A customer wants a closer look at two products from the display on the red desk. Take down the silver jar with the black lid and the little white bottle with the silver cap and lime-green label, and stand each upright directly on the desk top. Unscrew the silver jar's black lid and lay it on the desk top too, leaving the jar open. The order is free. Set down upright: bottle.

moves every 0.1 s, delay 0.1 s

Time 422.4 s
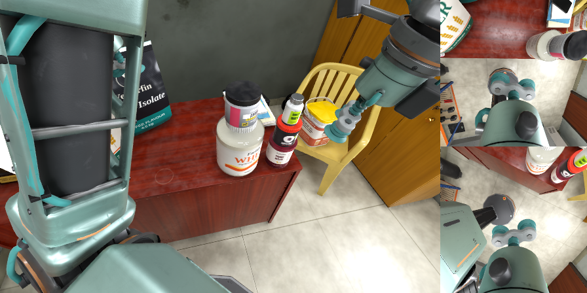C550 R548551300481598510563504578040e593499229 L451562352517597517598483499040e485494287

hold
R500501500 L500501500
R500505500e500505500 L500505500e500505500
R500511500e500511500 L500511500e500511500
R500516500e499517500 L500516500e500517499
R500520500e500520500 L500520500e500520500
R500524500e502522501 L500524500e501522501
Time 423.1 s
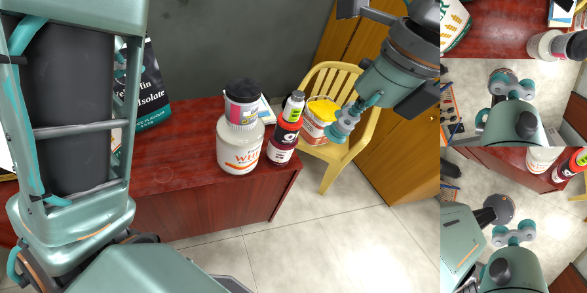C550 R548552300481598510563504578040e594500229 L451562352517597517598483499040e485495288

R500525500e503522501 L500525500e502522502
R500523500e502521501 L500523500e501521501
R501520500e500520500 L500520500e500520500
R500519499e500520499 L500519499e500520499
R500520499e500520500 L500520499e500520500
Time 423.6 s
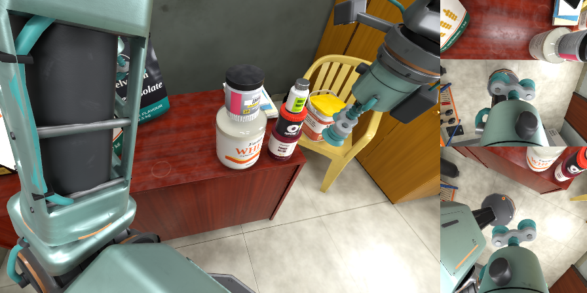C550 R548553300481598510563504578040e594501229 L451563352517597517598483499040e486495288

R500519500e500520500 L500519500e500520500
R500520500e500520500 L500519500e500520500
R500521500e500520500 L500521500e500520500
R500519500e500520500 L500520500e500520500
R500519500e500520500 L500519500e500520500
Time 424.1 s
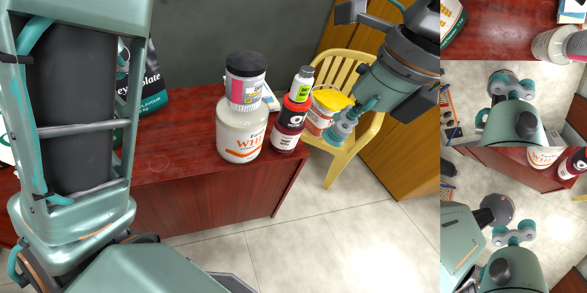C550 R548553300481598510563504578040e594501230 L451563352517597517598483499040e486495288

R500520500e500520500 L500520500e500520500
R500520500e500520500 L500520500e500520500
R500520500e500520500 L500519500e500520500
R500520500e500520500 L500520500e500520500
R500519500e500520500 L500520500e500520499
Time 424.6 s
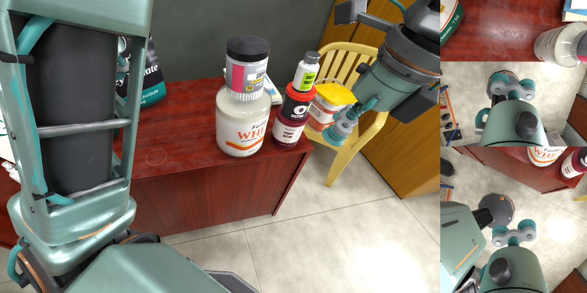C550 R548553300481598510563504578040e594501230 L451563353517597517598483499040e486495288

R500519500e499520499 L500519499e500520499
R500520499e499520499 L500519499e500520499
R500518499e499519499 L500518500e499520499
R500513500e497518498 L500514500e498518498
R500508500e497511499 L500508500e498512498
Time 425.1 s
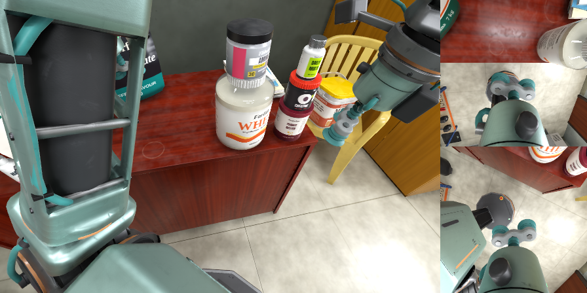C550 R548552300481598510563504578040e594500229 L451562352517597517598483499040e485495288

hold
hold
hold
hold
R502502505503499499500
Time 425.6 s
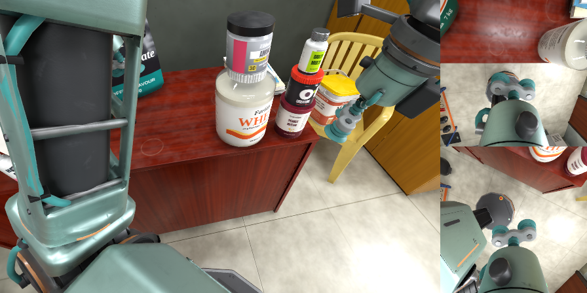C550 R548551300481598510563504578040e593499229 L451561352517597517598483499040e485494287

R503503510506499497500
R505505516510498494500
R507507521514497492500
R508508524516497492500
R509508526516497492500
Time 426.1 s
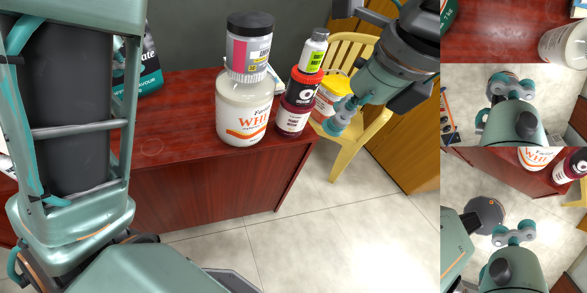C550 R550554308490596526559485579040e593499229 L451561352517597517598483499040e485494287

R509508526516497491500
R508508526517497491500
R508507526517496491500
R508507525517496491500
R509508525517497492500
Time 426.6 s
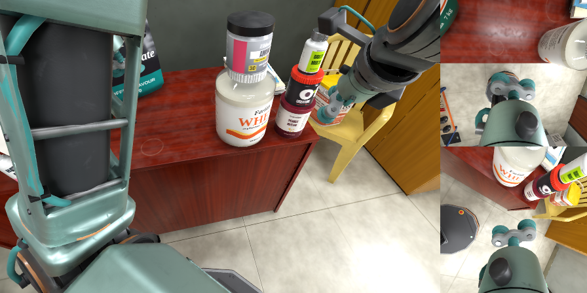C550 R555558322502584553549453573040e592500232 L451561352517597517598483499040e485494287

R509509526517497492500
R508508526517496491500
R508508526517496491500
R508508526517497491500
R509508526517497491500
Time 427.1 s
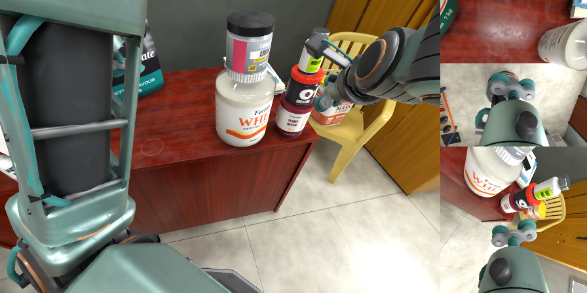C550 R560562337510563577535425557040e592503238 L451561352517597517598483499040e485494287

R509508526517496492500
R508508526517496492500
R508508525517497491500
R508508526517497491500
R508508526517496491500
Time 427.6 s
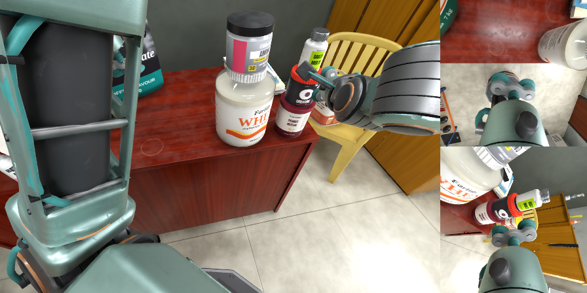C550 R564566351513535593518407532040e593510248 L451561352517597517598483499040e485494287

R508508526517496492500
R508508525516496492500
R508508523515497492500
R506505517511497494500
R504503510507498497500
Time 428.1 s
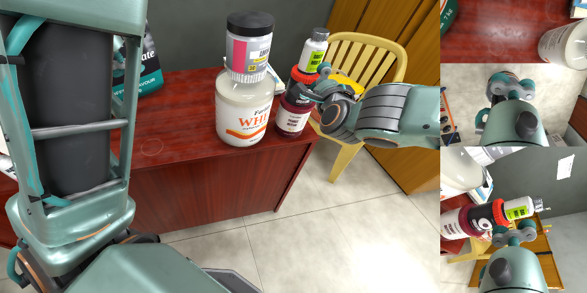C550 R568571364511505599502400505040e595519257 L451562352517597517598483499040e485494287

R502501504504499499500
hold
hold
R500499507
R500498516501500499460
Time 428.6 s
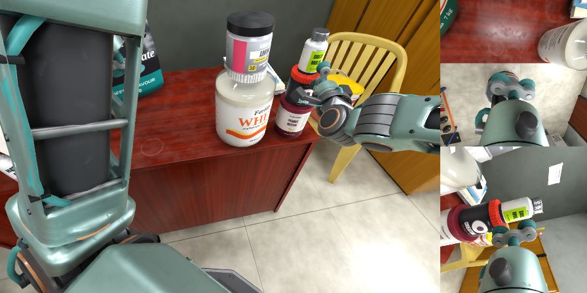C550 R569571366509500600500400500040e594521259 L451561352517597517598483499040e485494288

R501497523
R501496527
R501497523
R501498516
R500499510
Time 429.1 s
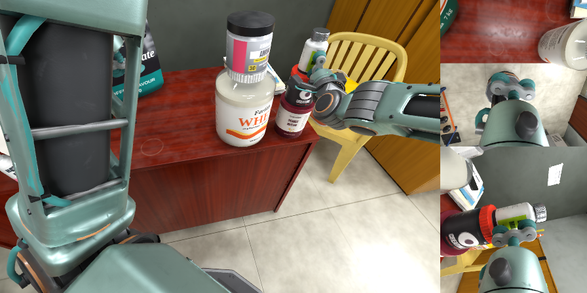C550 R570569379509499600500400500000e590526265 L451562352517597517598483499040e485494287

R501499506
R501499504
R500500504
R500500504
R500500504
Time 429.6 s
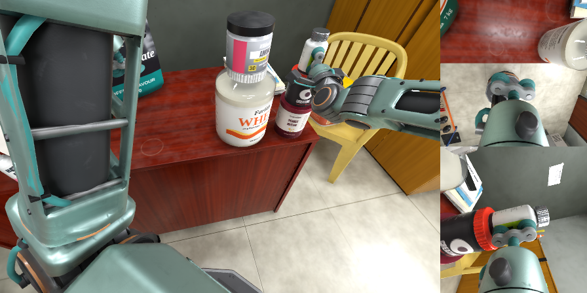C550 R570569382509500600500400500000e590527267 L451562352517597517598483499040e485494287

hold
R500499500
R500496497
R500492495
R499490494
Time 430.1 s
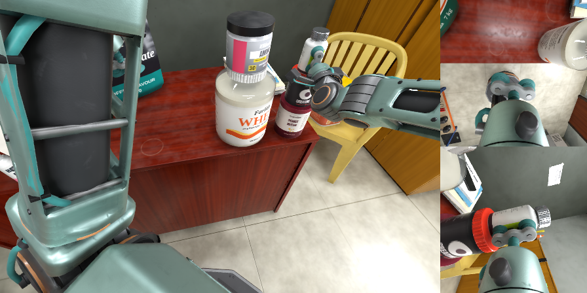C550 R570568382509499600499400499000e590526266 L451562352517597517598483499040e485494287

R499491495
R500494497
hold
hold
hold
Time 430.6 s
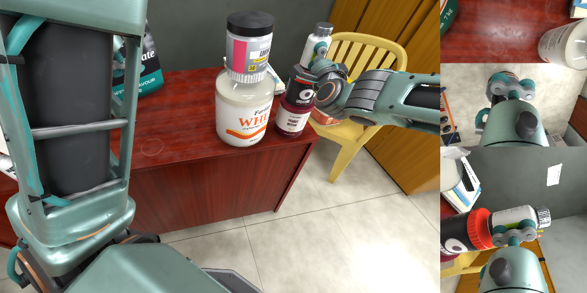C550 R570565380509499600499400499000e590524264 L451562352517597517598483499040e485494287

R498501492499499500500 L502497501
R496502482499498500500 L505494502501500500500
R494503469499496501500 L509491503502499500500
R492504458500494501500 L512487504502499499500
R490507452500493500500 L515482506503499499500
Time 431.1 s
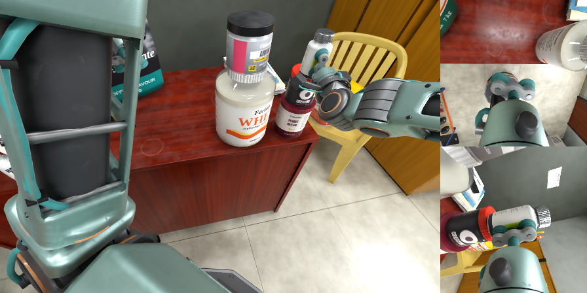C550 R567567367504500600500400500000e594519257 L455558354518597519598482499040e485493285

R486510451499493500500 L518480507503499499500
R480515454499493500500 L519479508503499499500
R474520459499492500500e496494496 L519478509504499499500
R468525467500493500500e488500508 L520478510504499499500
R464528473500493500500 L520478509503499499500
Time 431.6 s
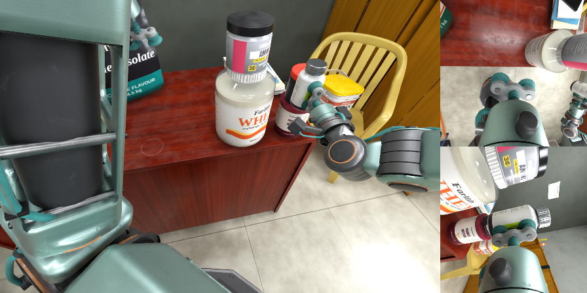C550 R555576344491500600500400500000e594514253 L465546359518595525598481500040e485492280

R461531478500493500500 L520478509503498499500
R459531481500494500500e460517534 L520477509504498499500
R458532486500494500500e455524539 L521478509504499498500
R457532491500493500500e463538540 L521479510504499498500
R457533497500493500500e476549536 L522481511503499498500
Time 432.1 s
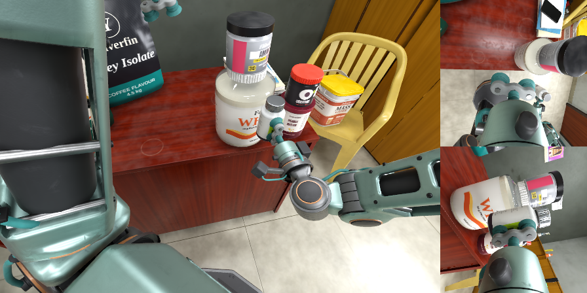C550 R533593334479501598500400501000e576527271 L477534364519593532598480502040e483491278

R458533501500494500500e490555532 L525484511502499498500e488498499
R458532506500494500500e503557524 L526486511502499497500
R458532509500494500500e512559518 L527488511503499497500
R460532515500493500500e518561512 L528492512502499497500
R463531521500492500500e520562507 L529496513501499497500
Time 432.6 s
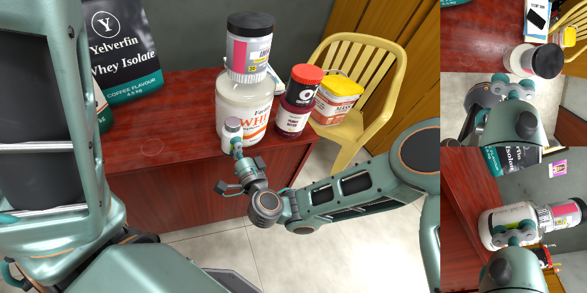C550 R510611339469500595500400500000e577558284 L491526370522591535597476503040e480490280

R469528530499492500500e520559501 L529499513501499496500
R476526537498493500500e511548499 L529501512501500496500
R482523540498493500500e500535500 L528502512501500496500
R485520537499493500500e495531499 L528504512500499496500
R491519526e494527499 L526504512500499496500
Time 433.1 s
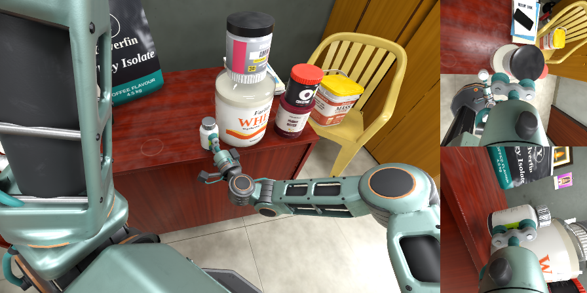C550 R497624358457499590501400500000e579584284 L507527377527589536595470504040e482492287

R497517513499498499500e496520499 L525503511500500496500
R500514504e498514499 L521503508500500497500
R501510501e501512498 L516502506500500498500
R500508500e502512497 L511501505501500498500
R500506500e503511497 L507501503
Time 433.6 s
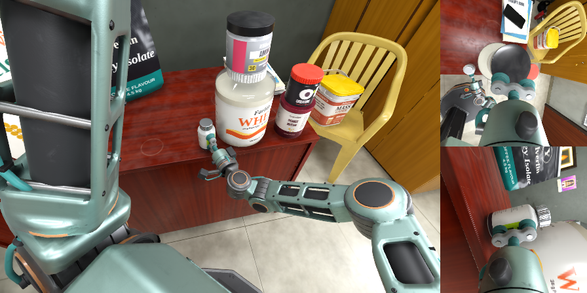C550 R496632361455500589500400500000e578593283 L517529381531588536594465505040e483494292

R500503500e501506499 L503500501500500499500
hold
hold
hold
L500500500
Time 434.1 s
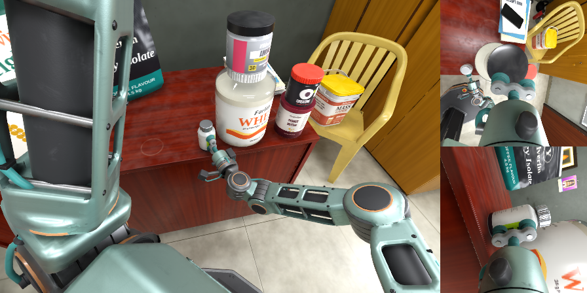C550 R496633361455500589500400500000e578594283 L518529382531588536593465505040e483495293

R500501500
R500503501
R500504500
hold
hold
R500502501
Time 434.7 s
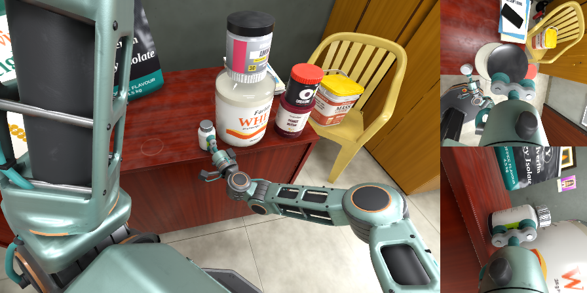C550 R496633361455500589500400500000e578595283 L518529382531588536593465505040e483495293

R500501501499500500530
hold
R500501500
hold
R501500498 L500500500
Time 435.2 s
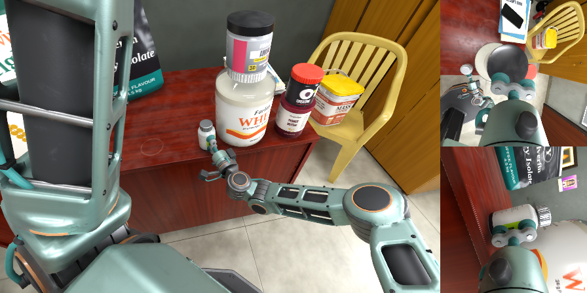C550 R496633361455500589500400500040e578595283 L518529382531588536593465505040e483495292

R504498492 L501503501498499502500
R508497485 L502506502495499504500
R512496476500500501500 L504510504492499507500
R512495470498499503500 L504514507489498509500
R505495474495498508500 L505516508488497509500
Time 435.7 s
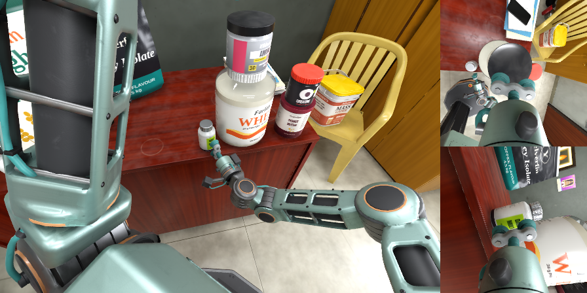C550 R501631351455501589502400502040e585592281 L520533384522594526596475510040e481498303

R496496482492497512500 L504516508487497509500
R489498489491496514500 L503516508487497510500
R486499495491496515500 L503515507488497510460
R485500496490496515500 L503514505490497508500
R485499496490496515500 L503512503492498506500
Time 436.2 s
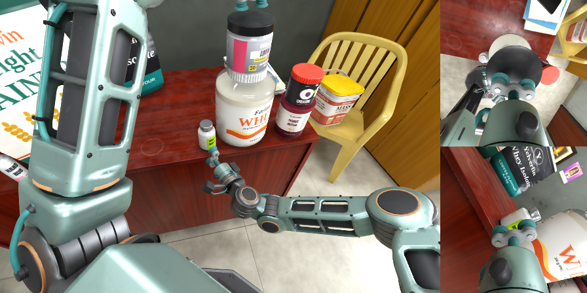C550 R495630345449503586527406519040e588595279 L522541387503600505598496519040e477510323

R485498496490496515500 L502510501
R485499497490496515500 L500510501498500502500
R485499497491496514500 L500509500
R486500497491496514500 L501508500
R486499497490496515500 L500504499
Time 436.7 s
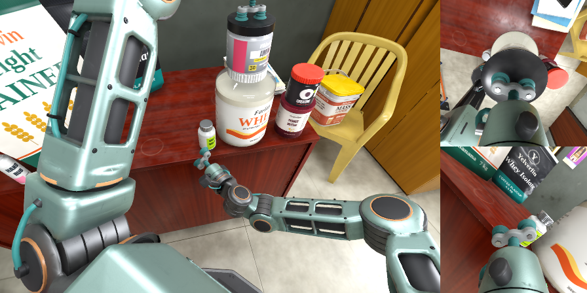C550 R487630344442503581549422538040e586601279 L522546388500600500598500519000e478513326

R485500496490496515500 L501503499
R486499497491497514500 L501498500
R487500498491497512500 L500492500
R491499499493497509500 L500486500
R494499498496498506500 L500484499
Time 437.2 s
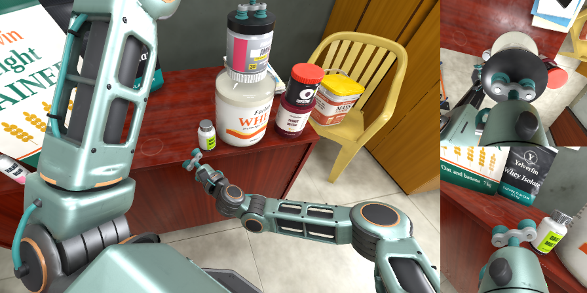C550 R480630342436501577563444553040e583606277 L522544388499600500598501519000e478513326

L500488499
R499500499500500501500
hold
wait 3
L500498499
L500498498
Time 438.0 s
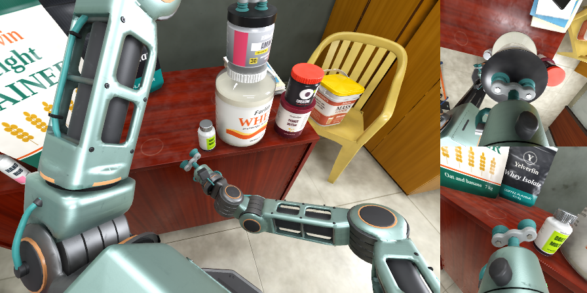C550 R479630342436500577564446554040e583607277 L523541388500600500598500519000e478513326

hold
hold
hold
L492499497
L483500494
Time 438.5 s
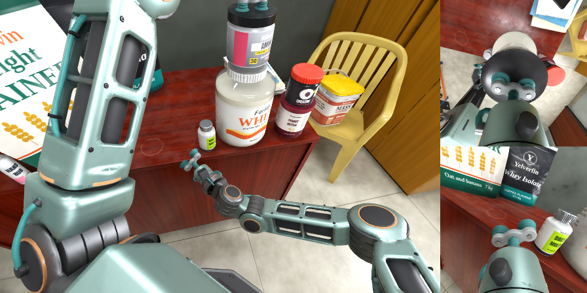C550 R479630342436500577564446554040e583607277 L521542387499600500598501519000e476512325

L472500490e482484488
L462501487500499500500e480480483
L456502485e483478478
L453503484e491478472
L452504483e501478466
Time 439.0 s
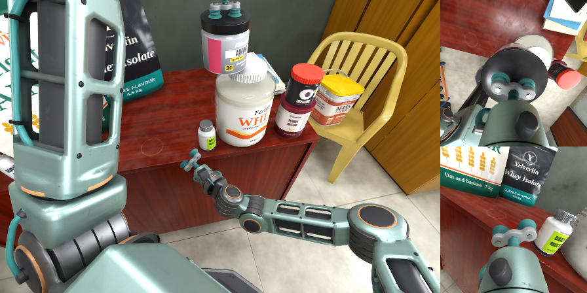C550 R479630342436500577564446554040e583607277 L501544381501600500598499520000e469501314

L453505483500499501500e508481464
L454510484e514487468
L455517485e521494476
L460526487499499501500e528501485
L466533489e531507494
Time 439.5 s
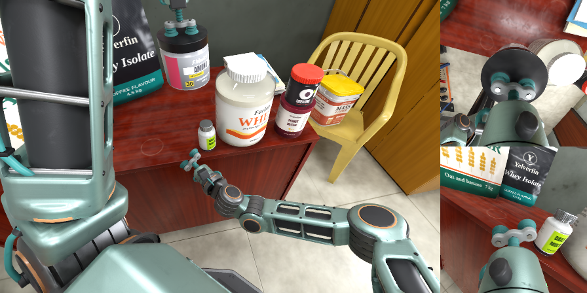C550 R479630342436500577564446554040e583607278 L476553372502600500597498522000e479496299

L474539491e532512502
L481544494500499501500e530516507
L487547496e527519512
L492549498499499501500e523520515
L496550499e519520518
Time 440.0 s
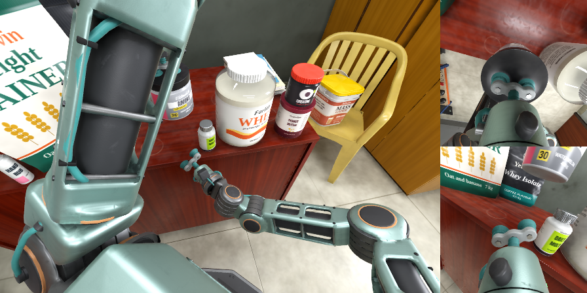C550 R479630342436500577564446554040e583607277 L466577369501600501597499524000e494504304

L497550498
L496549498
L496548498
L497542499499499500500
L498534499
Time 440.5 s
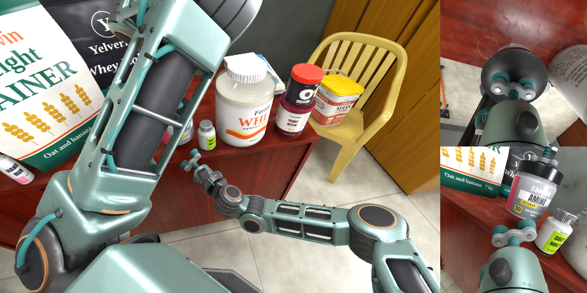C550 R479630342436500577564446554040e583607277 L464604368501600500597499525000e501516314

L499525499
L500518499
L501512499
L501508499
L500505499
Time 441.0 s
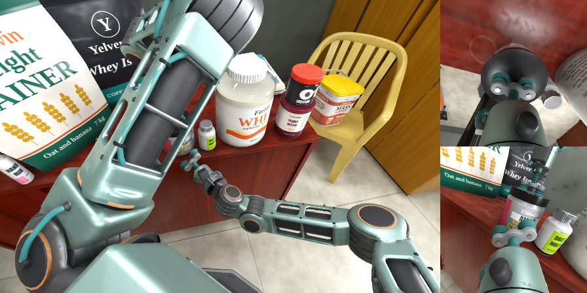C550 R479630342436500577564446554040e583607277 L464614368500600500597500525000e502521319

L500506499
L500507499
hold
hold
R495501509500500500460 L500503499
R491502518 L500500499
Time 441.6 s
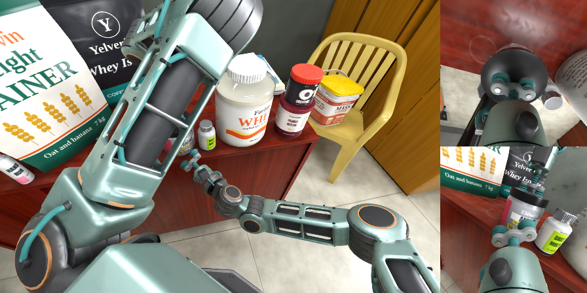C550 R478630343436500577564446554040e581608278 L464614368500600500597500525000e502521320

R488503523 L500499500
R487503523
R489502518
R493501511
R495500507
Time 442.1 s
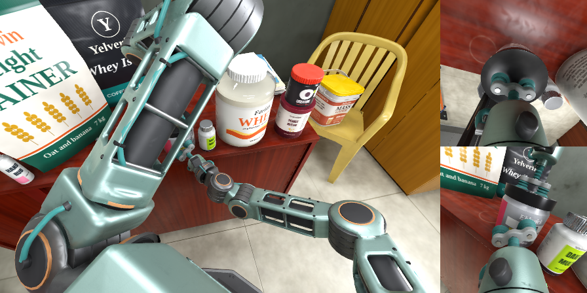C550 R473631353436500577564446554000e573608280 L464614368501600500597500525000e502521319

R495500506500501500500
R497500504
hold
hold
hold
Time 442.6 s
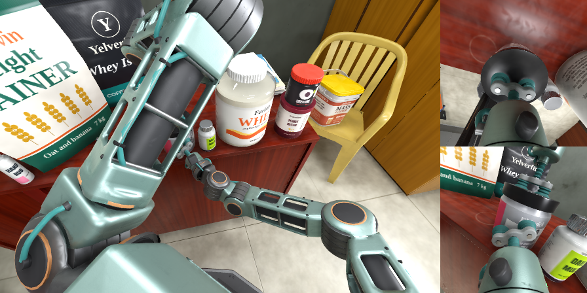C550 R471631355438500578566446552000e570609280 L464614368500600500596500527000e502521319

L499499500500493500500
L499499500501484500500
L500499501501473500500
L501499502501463499500
L501499502501454499500e495495499
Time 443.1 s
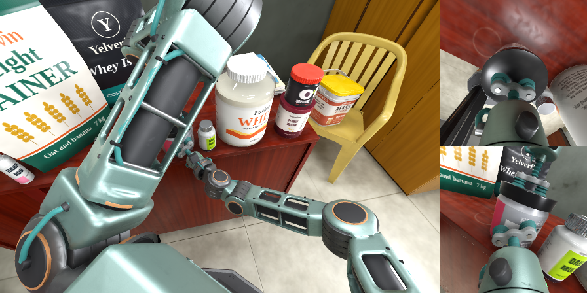C550 R472631356437500578566446553000e570608280 L464614368500600499581501559000e501519318

L501499503502449499500
L501499502502448499500
L501499502502449499500
L500499502502449499500
L500498503502449499500
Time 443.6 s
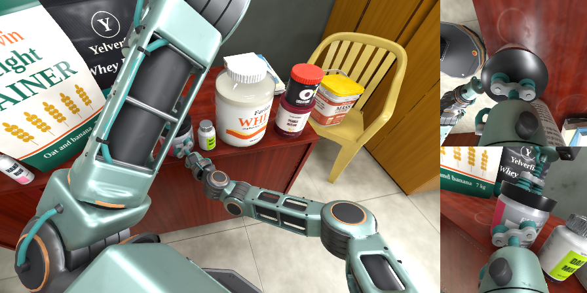C550 R472631356438500578566446552000e570609280 L464614368500600499499501600000e497515317

L500498503502449500500
L500498502502449500500e493494498
L500498502502449500500
R499500498 L500498502502449500500
L500498502502450499500
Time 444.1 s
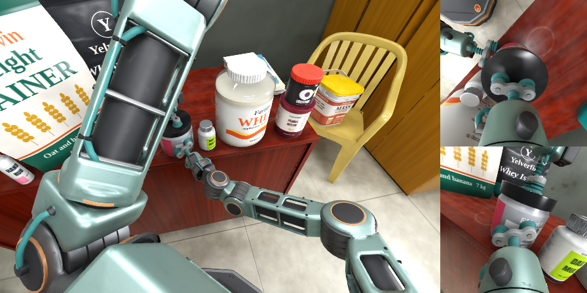C550 R471631356438499578566446552000e570609280 L464614368499600499418500557000e492512316

L499498502502450499500
L500498502501449500500e491495499
L500498502501449500500
L500498501502449499500
L500498501502449499500
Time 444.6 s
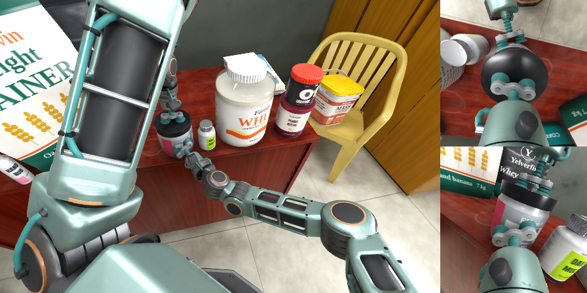C550 R471631356438499578566446552000e570609280 L464614368499600499406499466000e486508315

L500498501501450499500
L500498501501450499500e489495499
L500497501502449499500
L501497501502449499500
L500498501501450499500
